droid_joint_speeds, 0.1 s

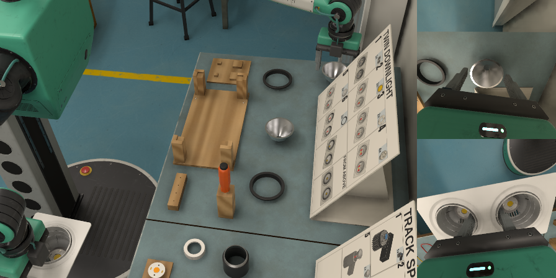R joints 46 128 -60 133 105 -68 -168, 255 -546 943, 0 0 -100, 6 100 0, 55. L joints 82 19 -79 41 -102 90 -79, 806 250 853, 0 0 -100, 98 -17 0, 87. Torso joints 558. Base. Camera 738 -957 1868, -18 65 -74, 98 19 -6

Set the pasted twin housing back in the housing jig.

[-0.04, -0.10, 0.35, -0.05, 0.14, -0.24, 0.13, 0.59, 0.00, 0.00, 0.00, 0.00, 0.00, 0.00, 0.00, 0.21, 0.000, 0.000, 0.000, 0.00]
